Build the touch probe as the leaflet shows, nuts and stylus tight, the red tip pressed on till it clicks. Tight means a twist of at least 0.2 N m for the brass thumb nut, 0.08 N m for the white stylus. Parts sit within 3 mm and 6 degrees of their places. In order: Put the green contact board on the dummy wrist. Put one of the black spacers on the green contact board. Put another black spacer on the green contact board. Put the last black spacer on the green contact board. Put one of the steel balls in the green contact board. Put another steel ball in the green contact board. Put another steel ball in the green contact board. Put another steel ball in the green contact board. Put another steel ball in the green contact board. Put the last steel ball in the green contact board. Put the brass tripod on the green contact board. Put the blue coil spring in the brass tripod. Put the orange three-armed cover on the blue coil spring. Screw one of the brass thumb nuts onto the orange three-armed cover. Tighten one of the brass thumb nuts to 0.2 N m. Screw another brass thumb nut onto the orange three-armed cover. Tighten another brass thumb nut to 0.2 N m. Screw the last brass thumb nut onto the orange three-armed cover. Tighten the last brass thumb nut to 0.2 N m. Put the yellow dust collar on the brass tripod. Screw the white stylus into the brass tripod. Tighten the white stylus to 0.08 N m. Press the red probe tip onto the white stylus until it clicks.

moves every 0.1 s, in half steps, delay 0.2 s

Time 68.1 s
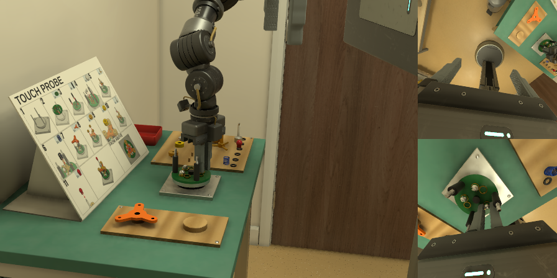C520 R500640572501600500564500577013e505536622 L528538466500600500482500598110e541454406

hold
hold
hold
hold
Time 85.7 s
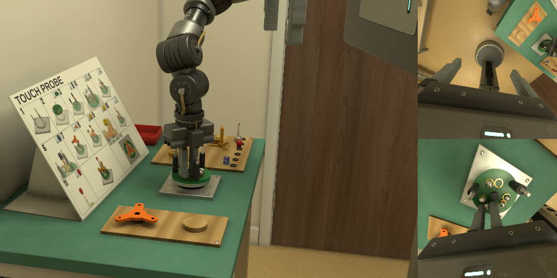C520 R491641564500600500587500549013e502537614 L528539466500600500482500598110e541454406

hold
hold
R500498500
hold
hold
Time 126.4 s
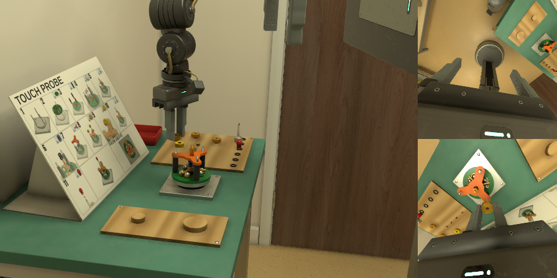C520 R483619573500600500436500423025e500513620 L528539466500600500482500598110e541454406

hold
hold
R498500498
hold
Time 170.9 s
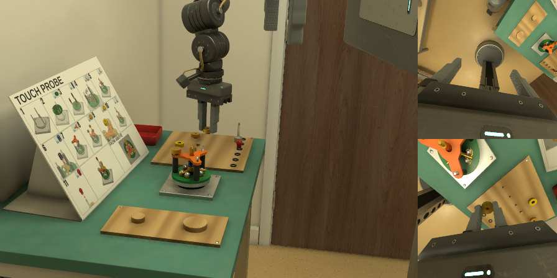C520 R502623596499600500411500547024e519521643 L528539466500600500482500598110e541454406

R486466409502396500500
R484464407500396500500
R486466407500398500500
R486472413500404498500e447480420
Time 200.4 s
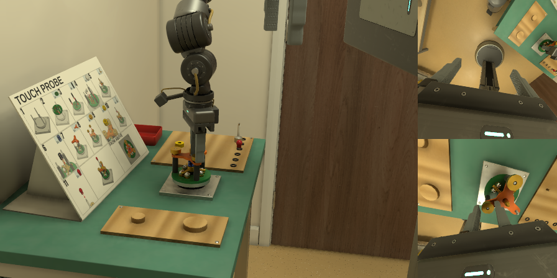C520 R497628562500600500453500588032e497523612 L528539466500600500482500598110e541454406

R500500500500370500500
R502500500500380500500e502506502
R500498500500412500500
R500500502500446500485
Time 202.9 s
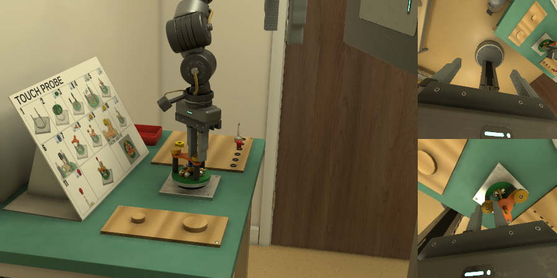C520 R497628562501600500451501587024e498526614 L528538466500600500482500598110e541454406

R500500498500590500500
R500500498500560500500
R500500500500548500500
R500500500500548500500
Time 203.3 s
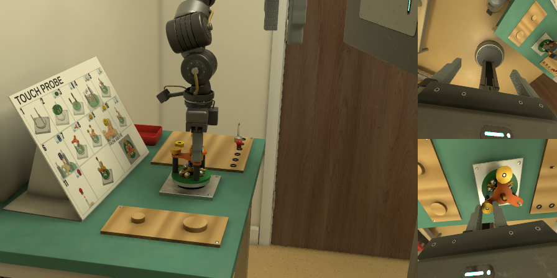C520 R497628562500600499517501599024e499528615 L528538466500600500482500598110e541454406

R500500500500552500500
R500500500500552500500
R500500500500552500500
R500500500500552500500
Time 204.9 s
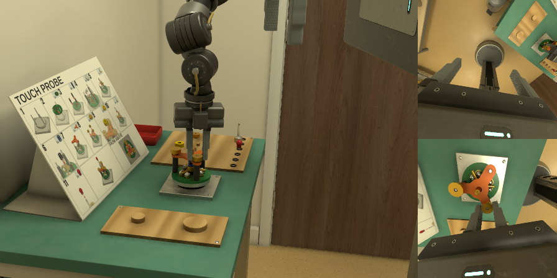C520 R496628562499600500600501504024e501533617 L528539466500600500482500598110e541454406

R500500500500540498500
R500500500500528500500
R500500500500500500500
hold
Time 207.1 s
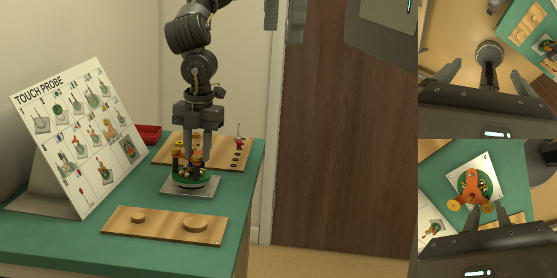C520 R496628562500600500593500463034e502535617 L528539466500600500482500598110e541454406

R499426514500492500500e489424513
R501430530500478500500e498418526
R501456554500448500500e518446547
R499488576500420500500e536470565
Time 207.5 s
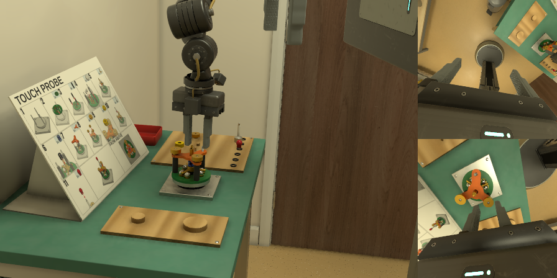C520 R496617564499600500595501469034e501523619 L528539466500600500482500598110e541454406

R500516592500404500500e549492574
R497526601500400500500e557504575
R497532603500398500500
R497532601500398500500
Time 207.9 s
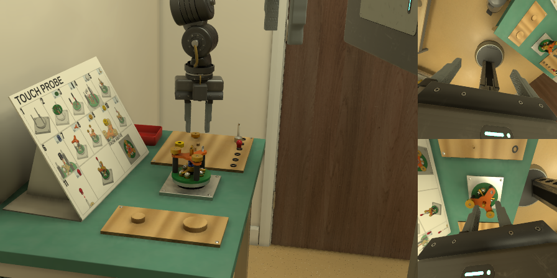C520 R496617580500600500597501525034e509519633 L528539466500600500482500598110e541454406

R499532602500396502500
R499530602500396502500
R499530602500396502500
R499530602500396500500
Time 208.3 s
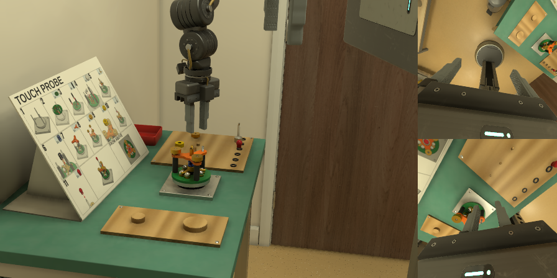C520 R495623600500600499560501580034e520520645 L528539466500600500482500598110e541454406

R497530603500398500500e541494532
R499530602500398502500e537494527
R497530603500396502500e532494523
R499530602500396502500e530506519
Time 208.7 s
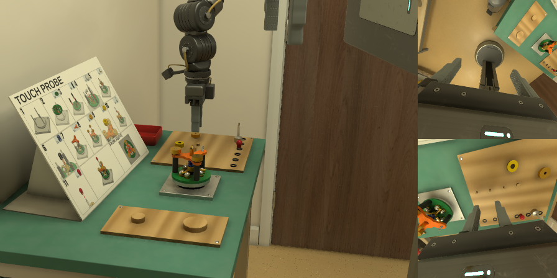C520 R495629620501600499496501600034e529520652 L528539466500600500482500598110e541454406

R499530602500398500500e530510517
R499530600500398500503e523510512
R497530599500402502500
R498528593500406502500
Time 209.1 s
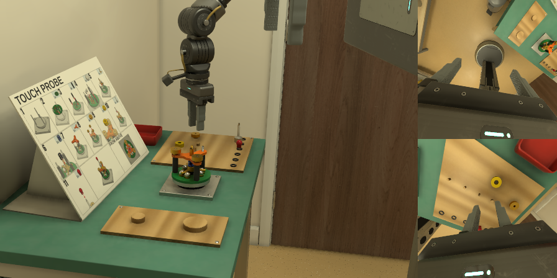C520 R495635639501600499435501576034e534521655 L528539466500600500482500598110e541454406

R500522570500428502500
R498514546500450502500
R498506522502474502500
hold
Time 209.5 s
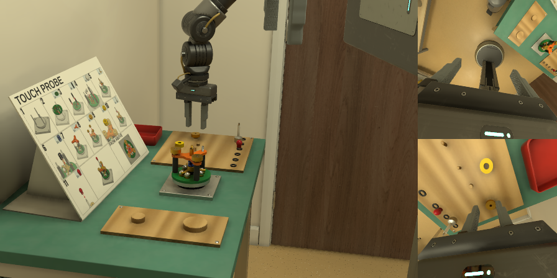C520 R494640653500600499407501536037e534522655 L528539466500600500482500598110e541454406

hold
hold
hold
R502518502500502500500
R502534502
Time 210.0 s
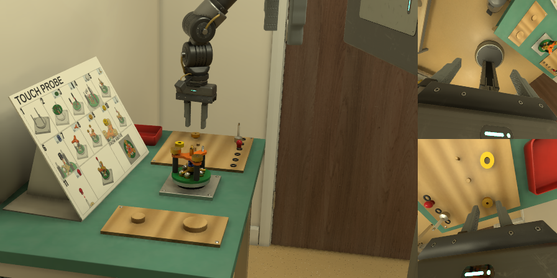C520 R494640654500600500405500531037e534523655 L528539466500600500482500598110e541454406

R502540502
R498530500
R498516500
hold
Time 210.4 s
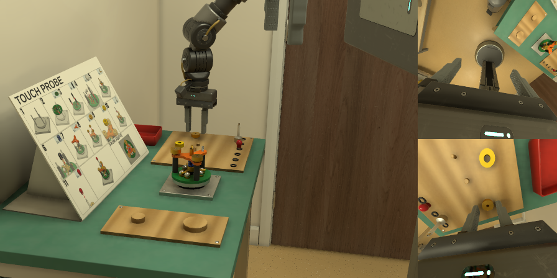C520 R494646655500600500405500532037e532527653 L528539466500600500482500598110e541454406

hold
R500500500500500500482
R500500500
hold
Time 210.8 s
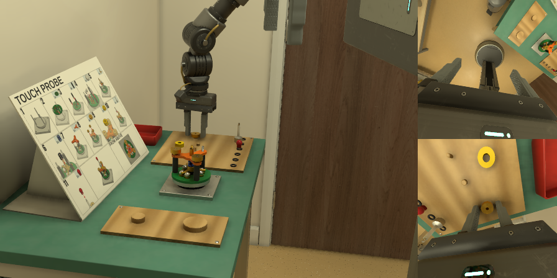C520 R494647655500600500405500532037e532527652 L528539466500600500482500598110e541454406

hold
hold
hold
R502474496500500500490
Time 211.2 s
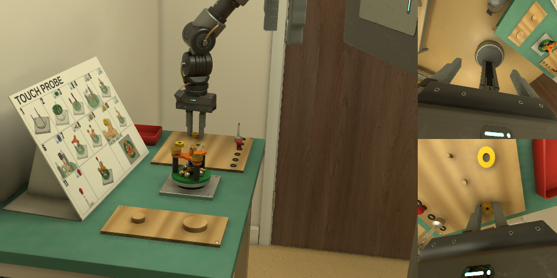C520 R494647655500600500405500532025e532527652 L528539466500600500482500598110e541454406

R501450488
R501440466500488500500
R505450441500472500500
R505462421500462500500
R506470411500458500500
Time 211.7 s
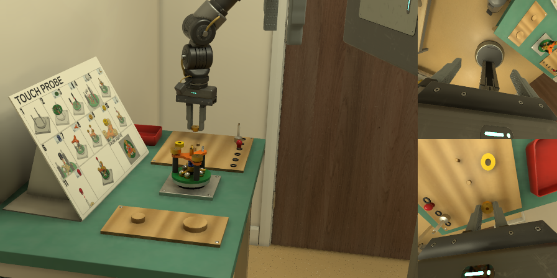C520 R495639651500600500404500528025e535521655 L528539466500600500482500598110e541454406

R506476405500458498500
R506476405500456498500
R506476405498456498500
R508476405498456500500
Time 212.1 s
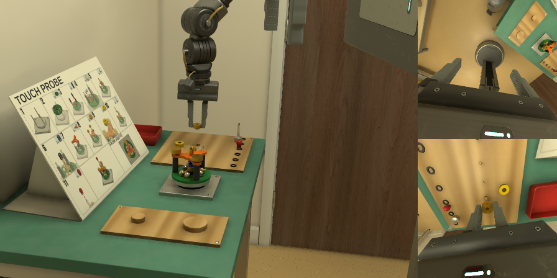C520 R496633634500600501400500500025e533519654 L528539466500600500482500598110e541454406

R508476405500458500500
R507476403500458500500
R507476403500458500500
R506476405500458500500
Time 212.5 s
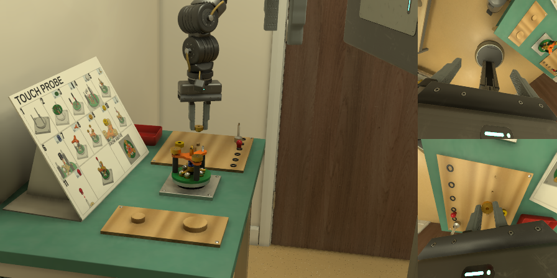C520 R497629616500600500404500472025e526518650 L528538466500600500482500598110e541454406

R506476405500456500500e443492451
R505474403500456498500e439488445
R508476405500458498500e438490437
R508476409500460498500
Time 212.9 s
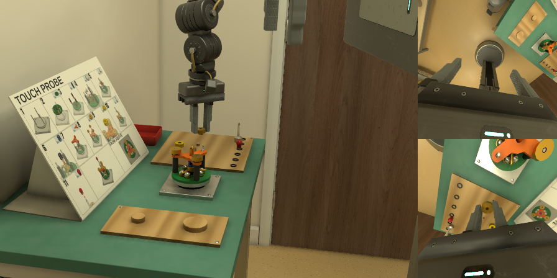C520 R498624598500600500416500446025e516517641 L528539466500600500482500598110e541454406

R507480423500466500500
R503484444500474500500
R501492470500486500500
R501498490
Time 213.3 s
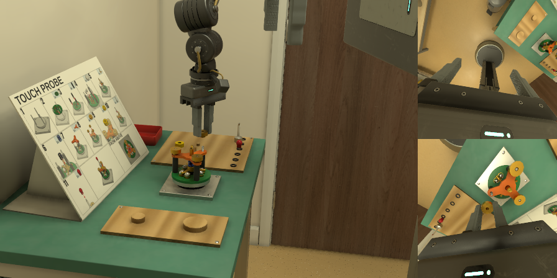C520 R499620581500600500432500427025e507516630 L528539466500600500482500598110e541454406

hold
hold
hold
R500510500
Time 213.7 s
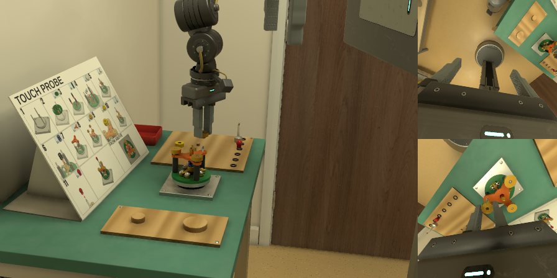C520 R500619579500600500435500424025e506516629 L528539466500600500482500598110e541454406

R500520498
R500526500
R500524500
R500520500
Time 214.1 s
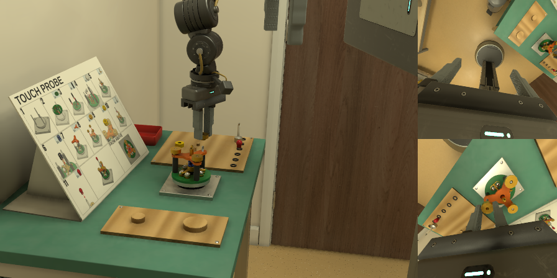C520 R499622579500600500435500424025e506518629 L528539466500600500482500598110e541454406

R500518500
R502516500
R502514500
R500508498
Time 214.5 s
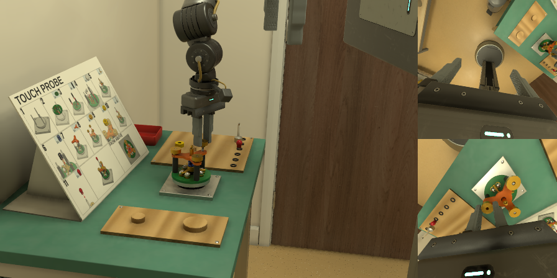C520 R499626579500600500435500424025e506521628 L528539466500600500482500598110e541454406

R500504500
hold
hold
hold
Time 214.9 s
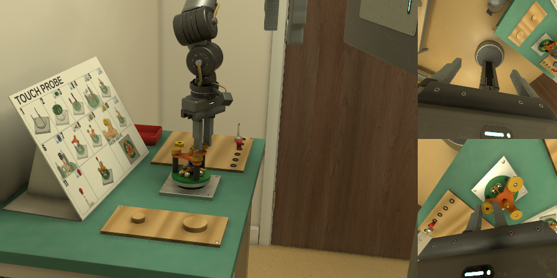C520 R500627579500600500435500424025e506521628 L528539466500600500482500598110e541454406

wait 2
R500502500500514500500
R500502500500538500500
R500502500500572500500
R500502500500602500500e504508504
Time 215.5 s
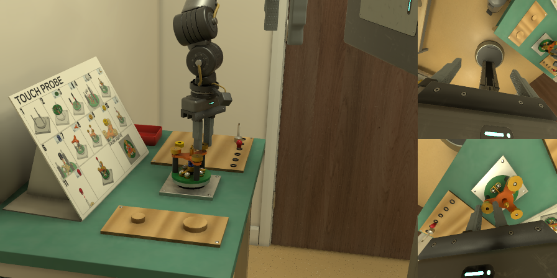C520 R500627579500600500428500431025e506522628 L528539466500600500482500598110e541454406

R500502500500624500500
R500502500500632500500
R500502500500632500500e507512507
R500502500500632500500
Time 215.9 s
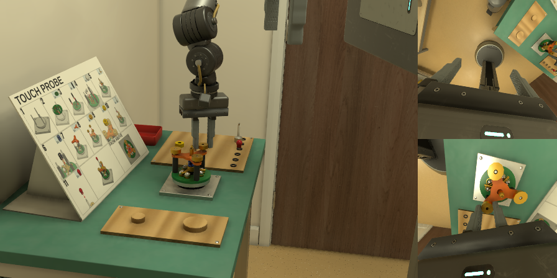C520 R500627579500600500400500497025e507524629 L528539466500600500482500598110e541454406

R500502500500634500500
R500502500500632500500e507510507
R500502500500632500500
R500502500500632500500
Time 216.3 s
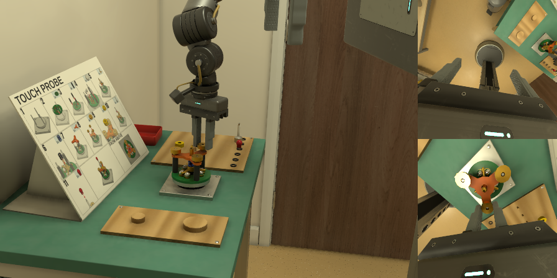C520 R500627579500600500433500574025e508526630 L528538466500600500482500598110e541454406

R500502500500632500500e504508504
R500502500500632500500
R500502500500632500500
R500502500500632500500
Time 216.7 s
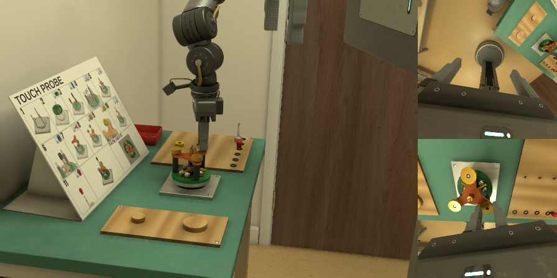C520 R500627579500600500513500599025e509527631 L528539466500600500482500598110e541454406

R500502500500634500500
R500502500500634500500e504508504
R500502500500632500500
R500502500500632500500
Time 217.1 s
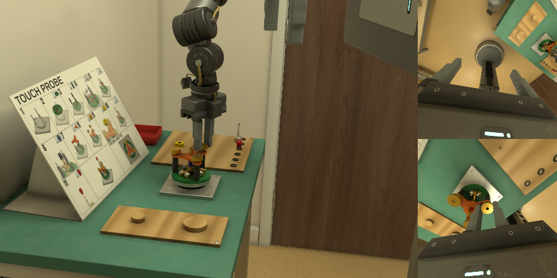C520 R500627579500600500584500555025e510530632 L528539466500600500482500598110e541454406

R500502500500632500500
R500502500500632500500e504508504
R500502500500632500500
R500502500500632500500
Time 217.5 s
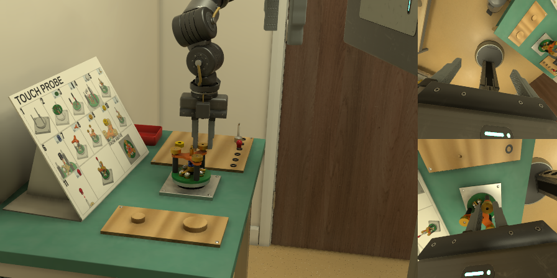C520 R500627579500600500596500472025e511532632 L528539466500600500482500598110e541454406

R500502500500632500500
R500502500500630500500e504508504
R500502500500612500500
R500502500500580500500
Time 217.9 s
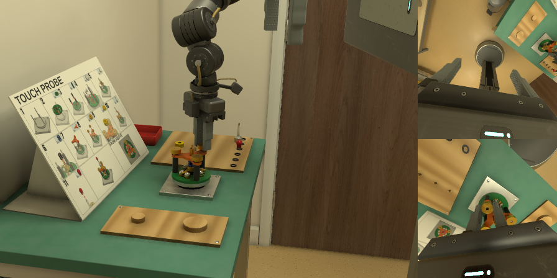C520 R500627579500600500541500409025e512533632 L528539466500600500482500598110e541454406

R500502500500546500500
hold
hold
hold
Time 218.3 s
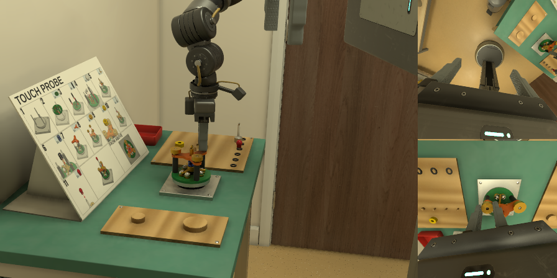C520 R500627579500600500503500400025e512534632 L528539466500600500482500598110e541454406

R500502500500500500510
R500502500500500500507
hold
hold
R500502500500496500500
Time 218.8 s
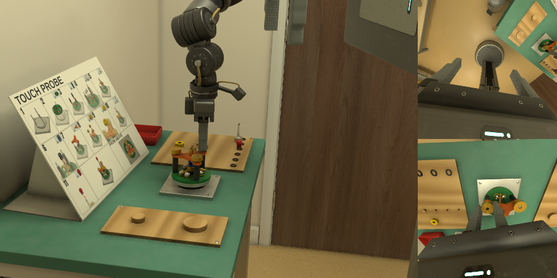C520 R499628579500600500502500400032e512534632 L528539466500600500482500598110e541454406

R502500500500474500500
R502500500500446500500
R500498500500410500500e494488497
R500498500500388500500
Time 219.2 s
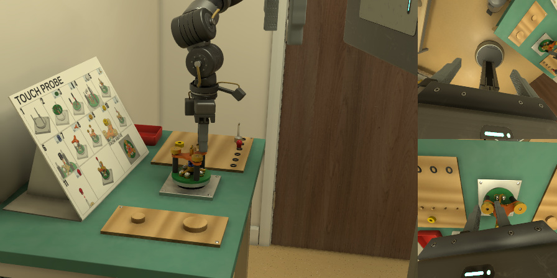C520 R500628579500600500518500402032e512534632 L528539466500600500482500598110e541454406

R500498498500374500500
R502500500500372500500
R500500500500370500500e494486499
R500498500500370500500
